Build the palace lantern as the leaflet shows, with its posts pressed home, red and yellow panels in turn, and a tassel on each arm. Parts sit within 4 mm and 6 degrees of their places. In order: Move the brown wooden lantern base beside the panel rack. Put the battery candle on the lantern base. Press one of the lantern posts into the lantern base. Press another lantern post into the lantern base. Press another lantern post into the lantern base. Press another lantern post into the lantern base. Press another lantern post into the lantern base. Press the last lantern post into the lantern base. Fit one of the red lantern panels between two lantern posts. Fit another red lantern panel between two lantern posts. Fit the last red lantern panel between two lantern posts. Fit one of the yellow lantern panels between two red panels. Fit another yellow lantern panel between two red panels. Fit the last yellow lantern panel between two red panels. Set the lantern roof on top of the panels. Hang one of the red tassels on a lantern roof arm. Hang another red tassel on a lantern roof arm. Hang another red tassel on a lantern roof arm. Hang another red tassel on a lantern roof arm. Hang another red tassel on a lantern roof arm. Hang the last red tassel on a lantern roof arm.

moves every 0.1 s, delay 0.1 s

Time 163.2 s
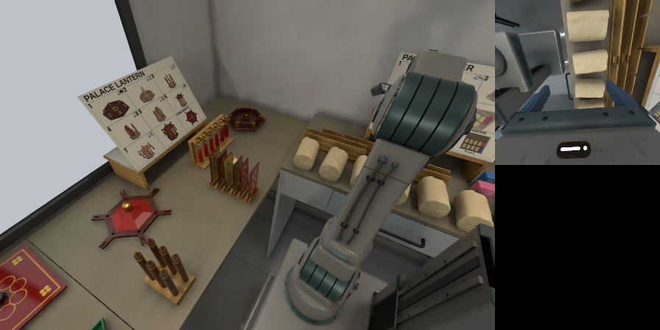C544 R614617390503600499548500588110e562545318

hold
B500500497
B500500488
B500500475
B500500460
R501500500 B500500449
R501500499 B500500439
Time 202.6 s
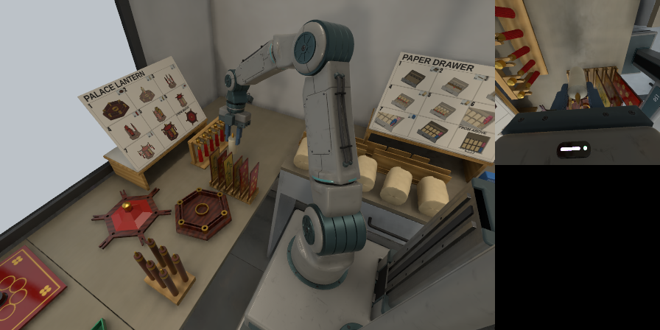C544 R490642423489597479588500453034e541541373

R493461485500493500500
R492474480499491500500
R488485473499487500500
R485491465500484500500
R484496460500483500500
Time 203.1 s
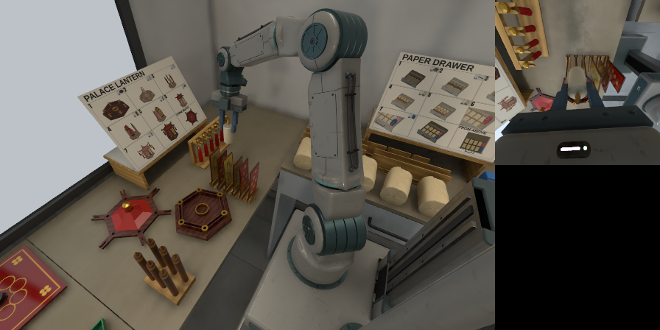C544 R486625415492597478594500466034e541535364

R483499459500483500500
R482503459500483500500
R481507458500483500500e496497491
R481511458500483500500
R482514460499483500500
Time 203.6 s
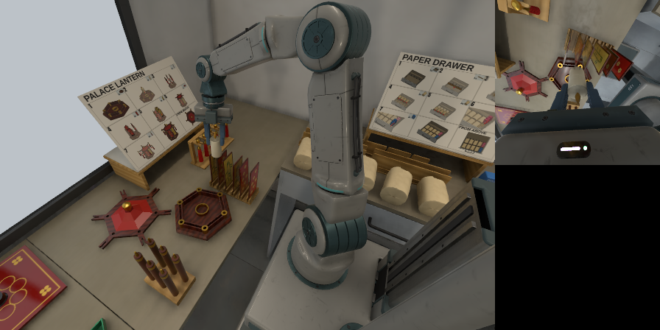C544 R477626394499597477600500495034e539532356

R483517463499484500500
R485520467500486500500
R485528469500488500500
R486536470500489500500
R488541474500489500500
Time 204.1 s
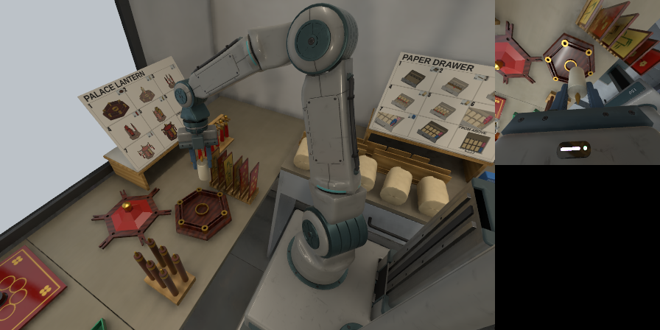C544 R469635376505597477598500522034e533533355

R491541480500490500500
R495536488500492501500
R498530495500495501500
R501525499
R501522500e492511513
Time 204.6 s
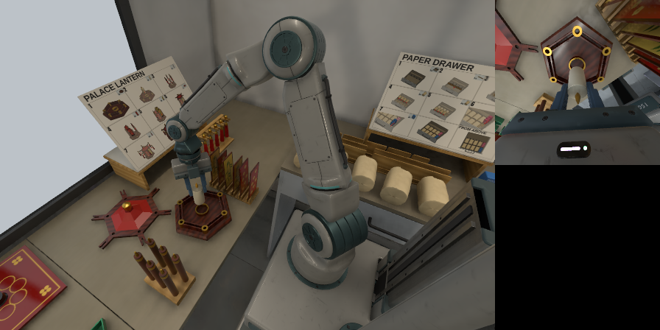C544 R465655368509597478593500536034e524539362

R500516500
R500510500
R500505500
hold
hold
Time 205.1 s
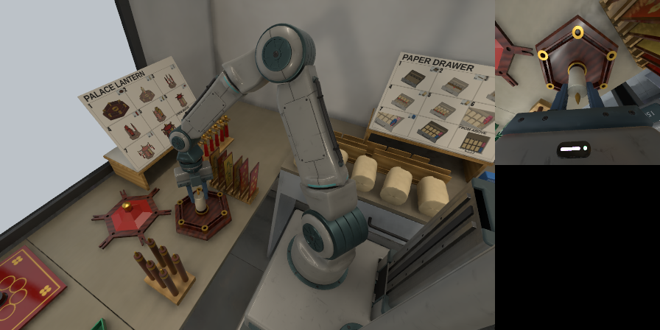C544 R466662368509597478593500537034e522542367

R500499500
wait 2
R501501500
R501502500
R501504501
R500506501
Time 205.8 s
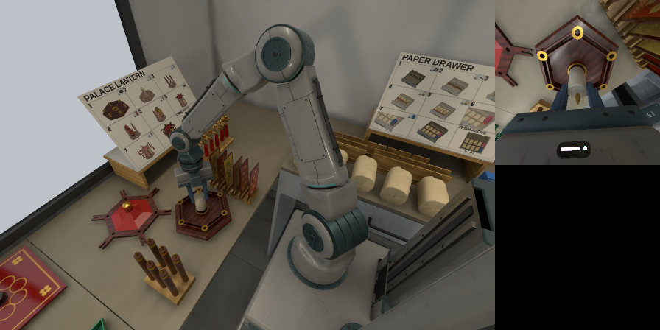C544 R466663368509597478593500537034e521542367

R500507501
R501508500
R501508500
R500509501500500500500
R500507501
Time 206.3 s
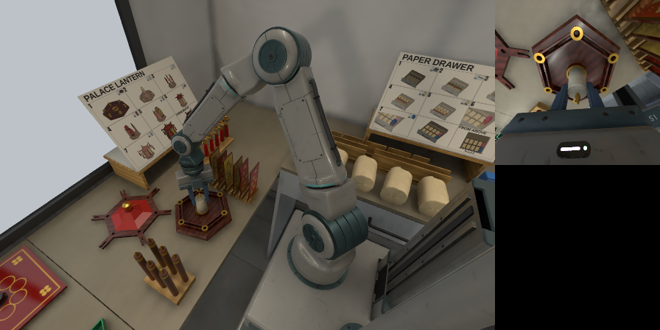C544 R466666368509597478593500537034e520544368

R500505500
hold
hold
hold
R500503501500500500516
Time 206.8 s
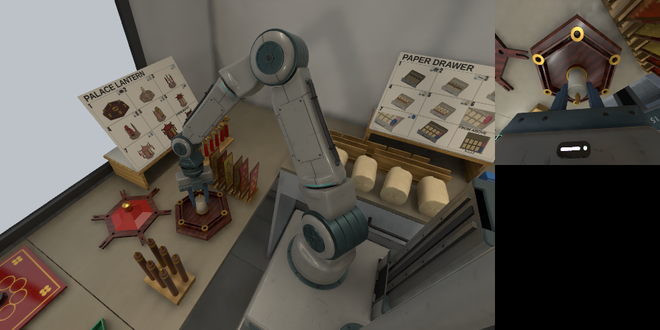C544 R466668368509597478593500537034e519545369

R500501501
hold
R501497499
R500487499
R500476499
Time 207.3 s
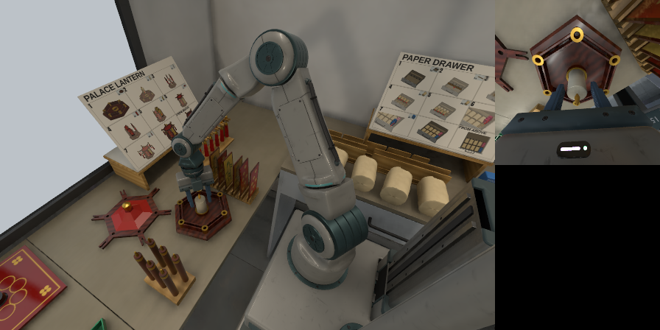C544 R466668368509597478593500537050e519545369

R500470499
R500470498500499500503
R497472494501496501500
R494473487502493502494
R490470477503488503500e509487480
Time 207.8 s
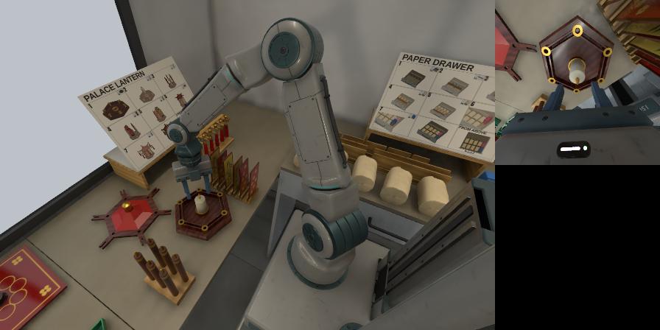C544 R465654367509597479592500539053e525538362

R487467471504485504490
R485469467504483504500
R484474463504483504496
R482482462504484504500
R481489462504484503496
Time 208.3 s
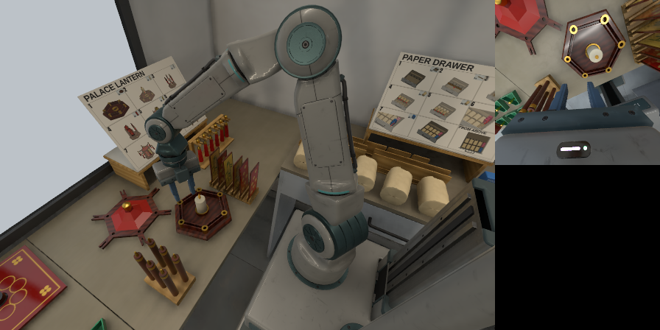C544 R459639353507599488579502561037e528532350

R481493460503484503500
R480494458503484502496
R480495456503484502500
R480497455503485502500e481506495
R483498462502488502500
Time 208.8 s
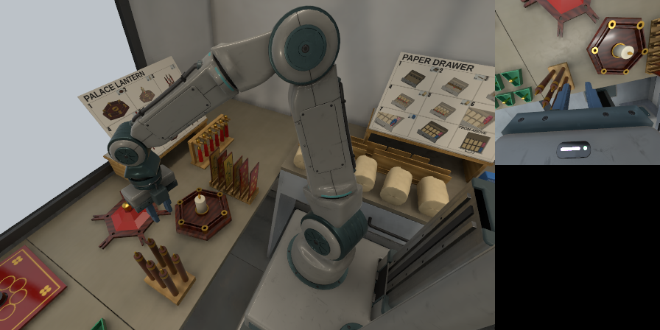C544 R449635333505600496559501581029e522532343

R489499473502491502500
R495499486501495501500
R498500495500498500503
hold
R500500500500500500496
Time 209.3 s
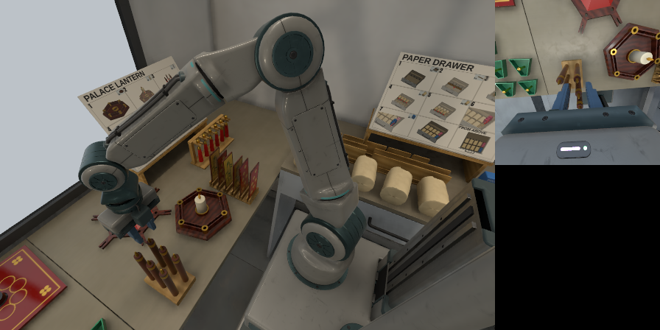C544 R443635321503600499548499588032e517534342

R501500500
hold
hold
hold
hold
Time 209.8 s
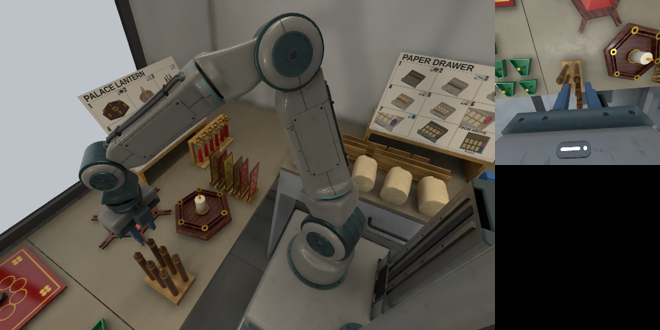C544 R443635322503600499548499588028e517534342

R500507500
R500515499500500500503
R500523499
R501528499500500500495
R501532500
R500531500
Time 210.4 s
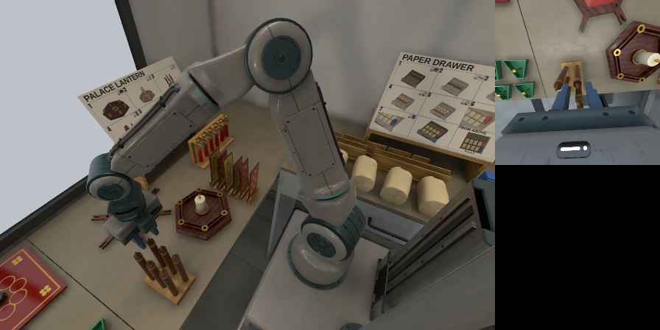C544 R444643321503600499548499588026e513536343

R500525500
R500517500
R500508500
R499503500
hold
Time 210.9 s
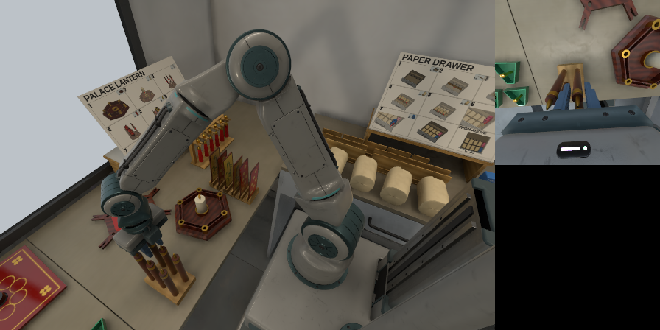C544 R444654321503600499547499588026e507539345

R500500500499501500493
hold
R501500500500500500500
R500500500
R500500500500500500481
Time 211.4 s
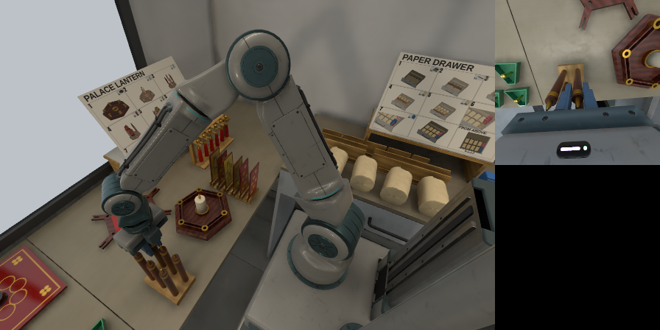C544 R444654321503600498548500588019e507540345

hold
hold
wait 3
R500496500
R500492500e505497502
R500486500
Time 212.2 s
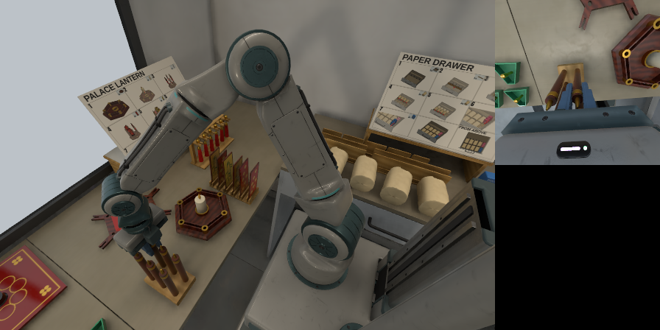C544 R444654321503600498548500588017e507539345

R500482501
R501479503
R501478506
R501478517
R500480527
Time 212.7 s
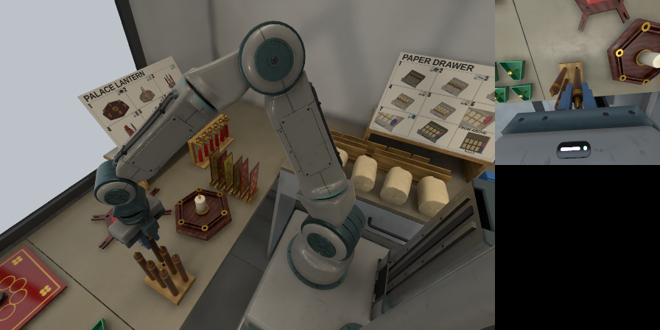C544 R444645322503600499548500588017e512536344

R499486537500500500500
R497493541e508502515
R496497546
R496498549
R502499549
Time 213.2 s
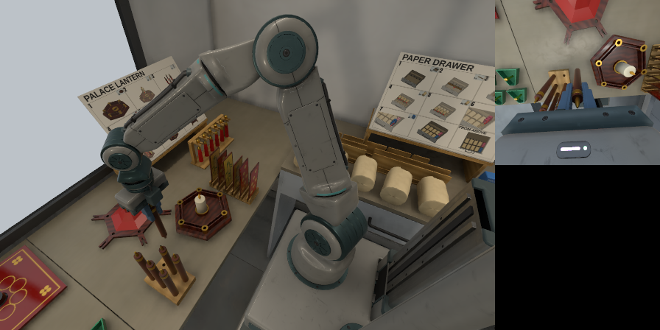C544 R443639340503600498548500588017e518536350

R507501546
R512501543
R514500540e513500513
R516500539
R516501538
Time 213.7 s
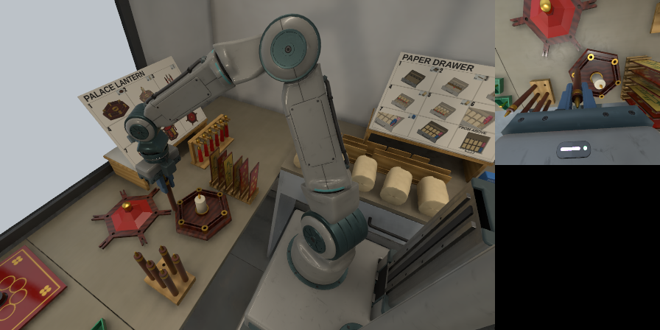C544 R447639363503600498548500588017e523537357

R516502536
R516502535
R516503536
R516504535
R513504528e509504512
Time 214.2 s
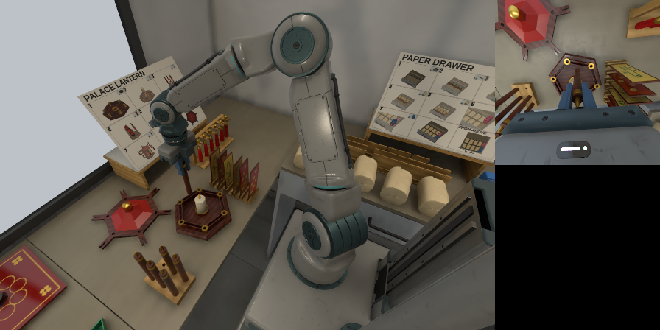C544 R456640382503600498548500588017e528537362

R510503519
R506502510
hold
R500500500
hold
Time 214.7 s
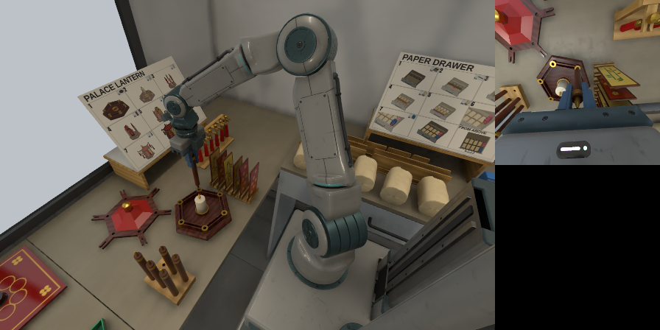C544 R460641391503600499548500588017e531538365

hold
R500501500
R500503500
R500505500
R501506500
R501507500
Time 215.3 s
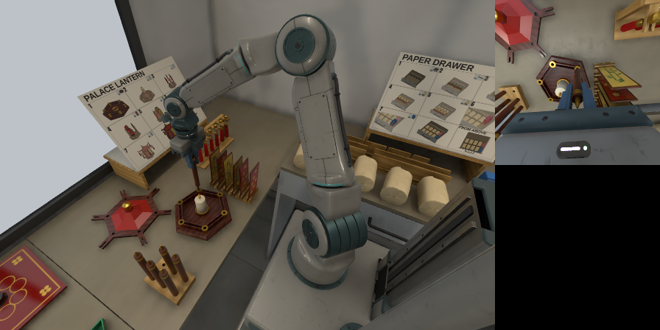C544 R460643391503600499548500588017e531539366

R501507500
R500506500
R500504500
hold
hold
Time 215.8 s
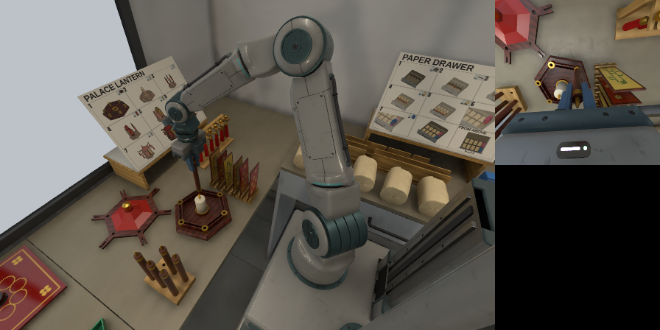C544 R460646391503600499548500588017e530540367

hold
R500501501
R500503501
R500505500
R500506500
R500507500
R500507500
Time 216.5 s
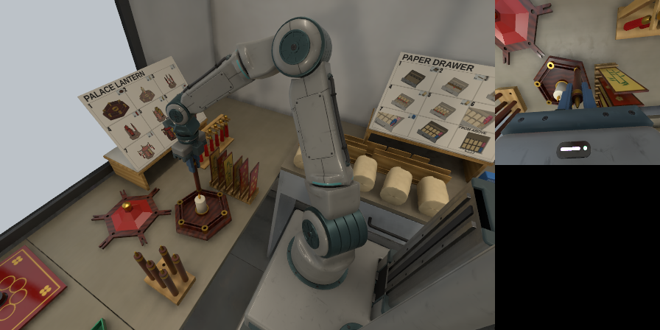C544 R460647391503600498548500588017e529540368

R500506500
R500506500
R499507501
hold
R499508501
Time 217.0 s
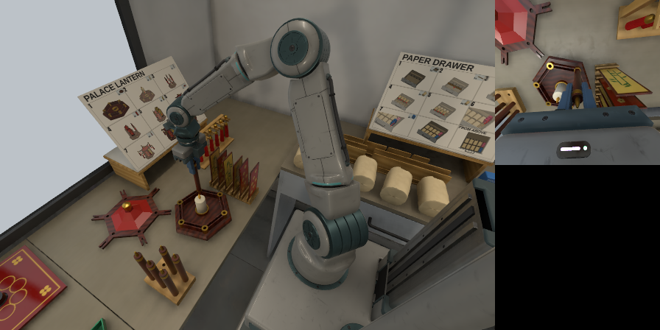C544 R460649390503600499548500588017e529541368

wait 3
R499509501
R499511501
R498512502
R498513502
R498513502500500500500
hold
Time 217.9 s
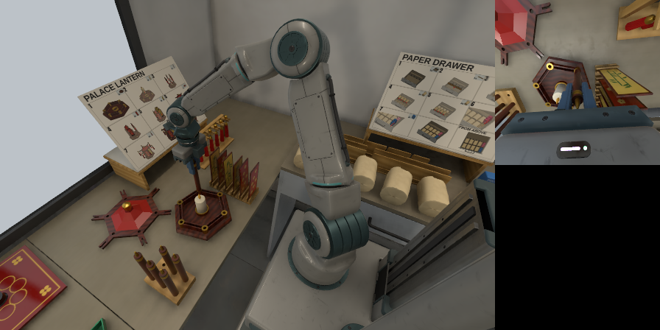C544 R460650391503600499548500588017e528541369

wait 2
R499510501
R499508501
R499506501
R500503501
R500500501
R500498501
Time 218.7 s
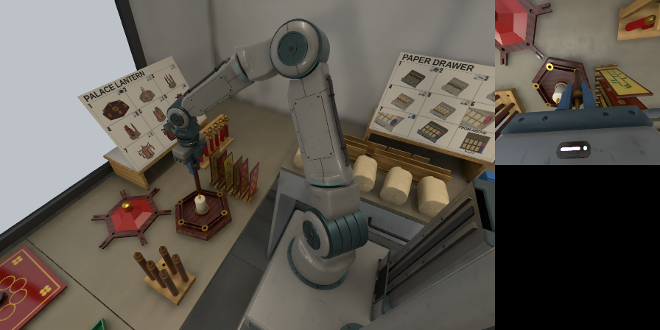C544 R460650391502600499548500588017e528541368

R500496501
R500495500
hold
hold
hold
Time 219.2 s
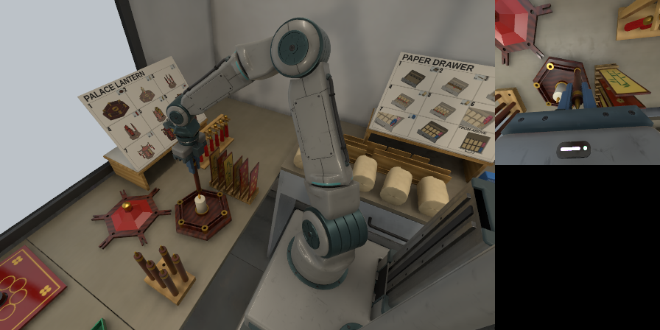C544 R460648391503600499548500588017e529540368

hold
R500501500
R500502500
R500504500
R500505500
R500505501
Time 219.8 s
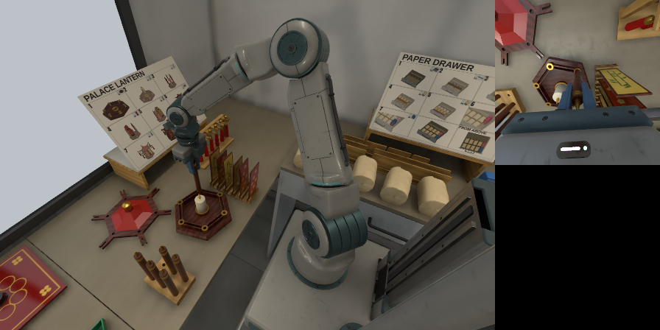C544 R460650391503600499548500588017e529541368

R500504501
R500506501
R500507501
R500508501
R500509501
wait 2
R500506501500500500515
R501503501500500500509
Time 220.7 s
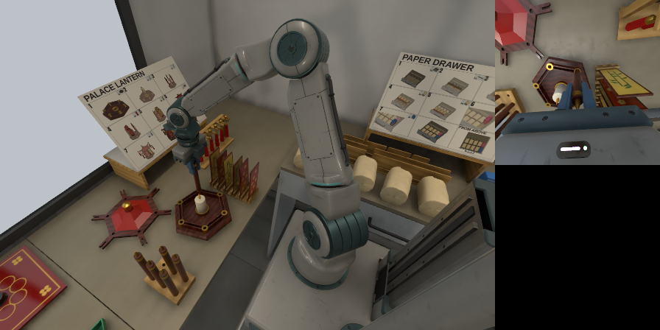C544 R460650391503600499548500588017e528541368

R500498501
R501493499
R500487499
R500479500e508494495
R501468500
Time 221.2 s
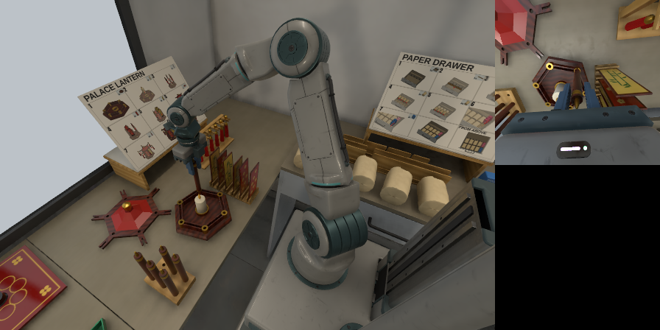C544 R460648391503600499548500588026e529540367

R501464500
R499468499
R499477497
R497485487
R495490474
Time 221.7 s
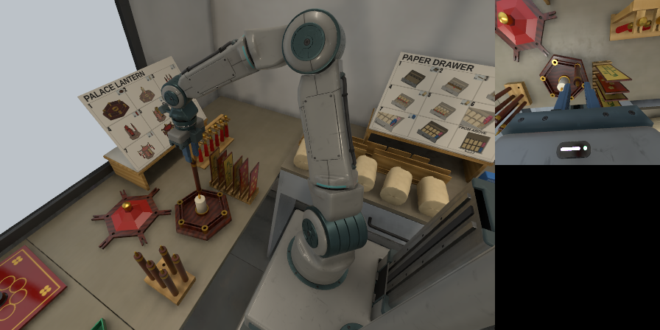C544 R460633390502600499548500588026e533536362

R493494459
R493497451
R493498448
R493498449e497494483
R494500454
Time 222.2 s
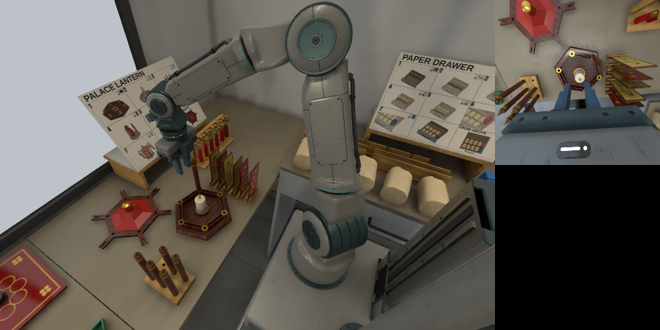C544 R457630371503600499548499588026e532531351

R496501458
R496502459
R496503459
R497504459
R497505458
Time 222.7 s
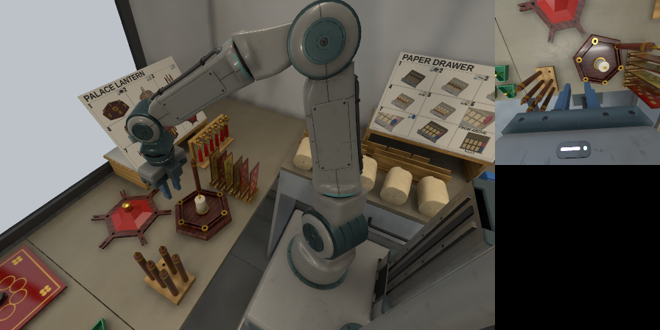C544 R454631348503600499548499588026e530529344

R498504457
R499505457
R499506457
R499507458e489503496
R499506466
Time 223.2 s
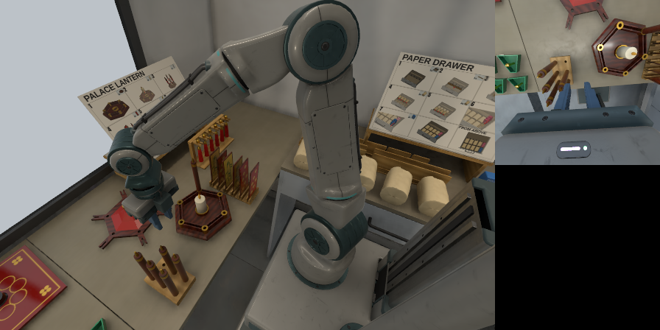C544 R453633327503600499548499588026e526529339

R501505477
R501503489
hold
hold
hold
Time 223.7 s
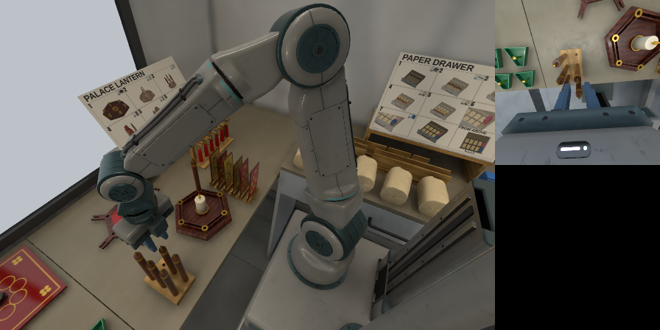C544 R453635316503600499548499588026e523530338

hold
R500506500
R500514500
R500523500
R501528499
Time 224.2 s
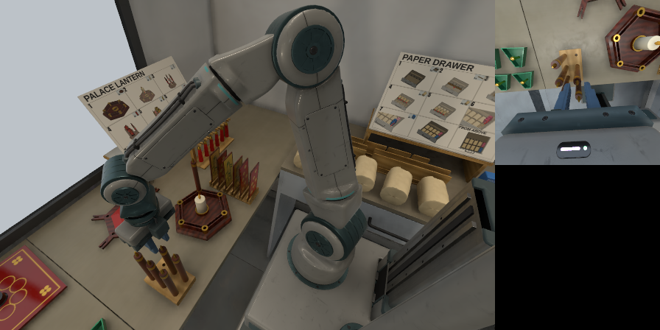C544 R453639316503600499548500588026e522531339

R502531500
R502531500
R501525500
R500517500
R500508500
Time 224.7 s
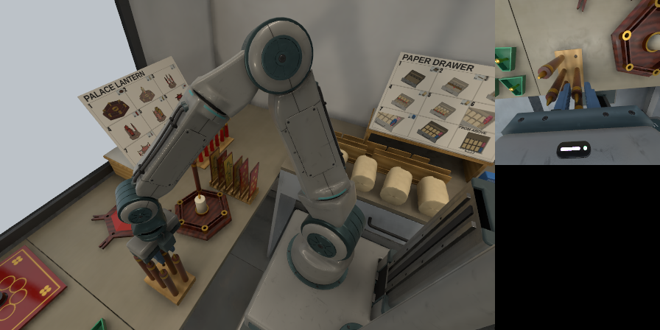C544 R453653316503600499548500588026e513535342

hold
hold
R500499500500500500493
hold
hold
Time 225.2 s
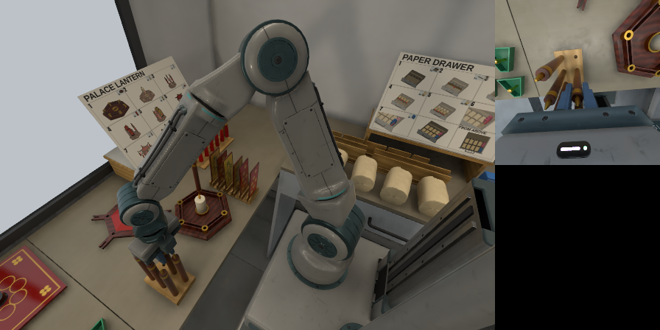C544 R453654316503600499548500588019e512536342

R500500500500500500481
hold
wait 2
R500497500
R500492500
R500485500
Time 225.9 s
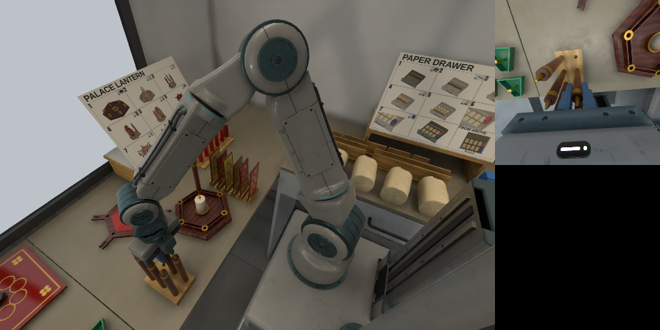C544 R453654316503600499548500588017e512536342

R500480501
R502475505e518492499
R504473511
R510477522
R514483531
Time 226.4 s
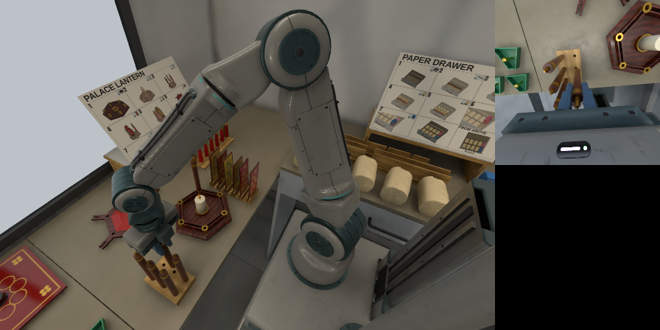C544 R454644318502600499548500588017e520532341

R516491538
R516496540
R517499540
R519499540
R519499542
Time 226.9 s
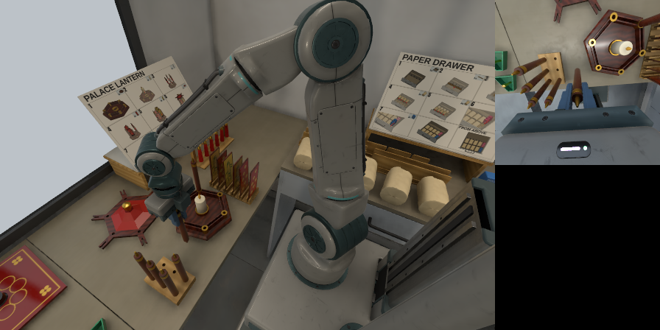C544 R462639336503600499548500588017e532528339

R518499544
R518499544e512499506
R519500543
R519501542
R518501541
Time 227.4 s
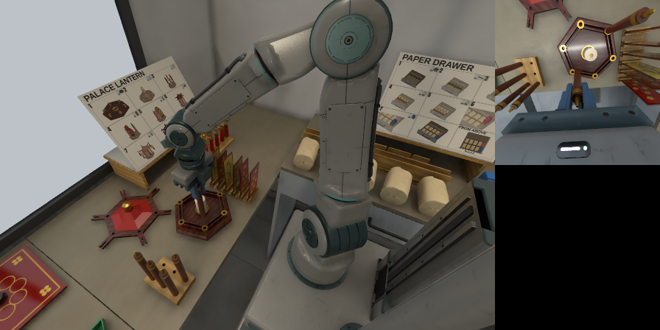C544 R472639358503600499548500588017e539527340

R516501540
R514502538
R511504535
R507506531
R504506525
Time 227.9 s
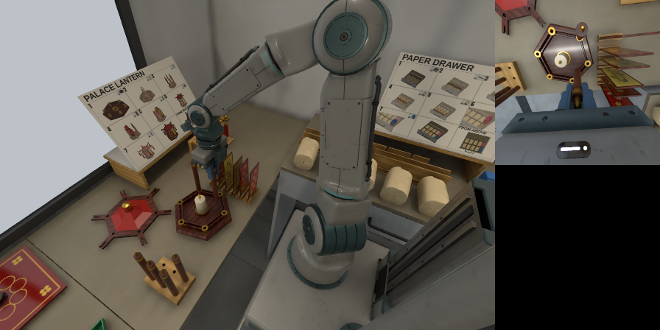C544 R480640377503600499548500588017e542528346

R502505518
R501503509
hold
hold
hold
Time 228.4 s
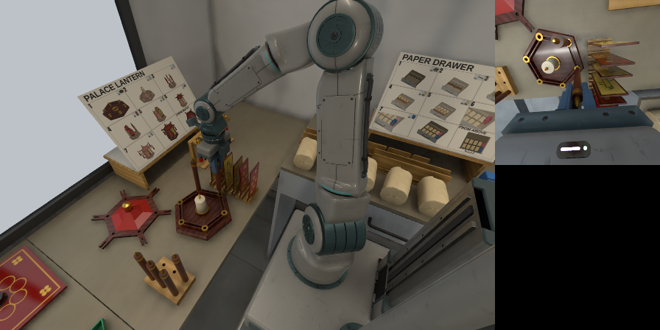C544 R481642385503600499548500588017e542530351

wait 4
R499499500
hold
hold
hold
R500502500
R500504499
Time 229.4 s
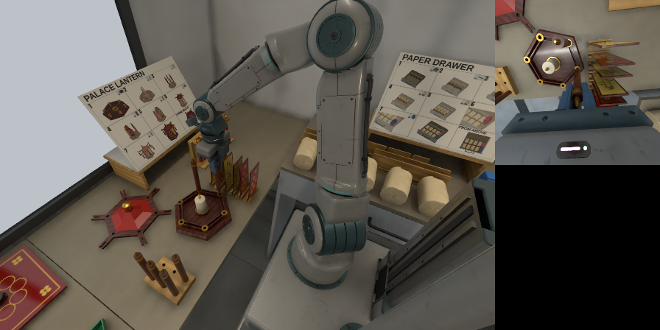C544 R481642385503600499548500588017e542530351

R500506499
R501507500
R500508500
R500508500
R500508499
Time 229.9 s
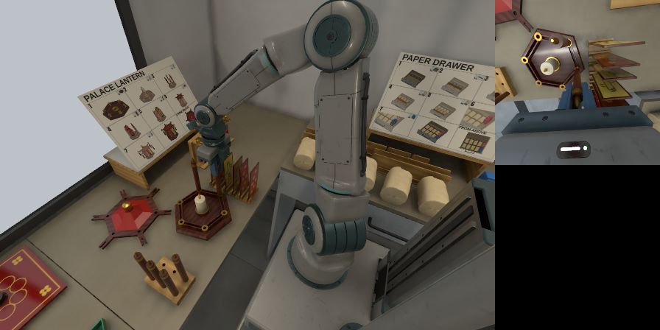C544 R481645385503600499548500588017e541530353

R499508500
R499507500e501504508
R499505500
hold
hold
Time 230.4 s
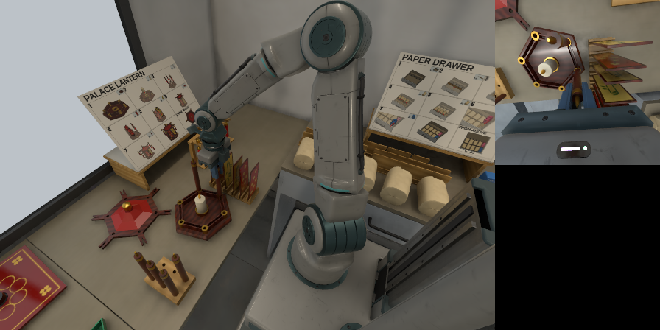C544 R481648385503600499548499588017e540532356

hold
R499501501
R499502501
R499503501
R499503501
hold
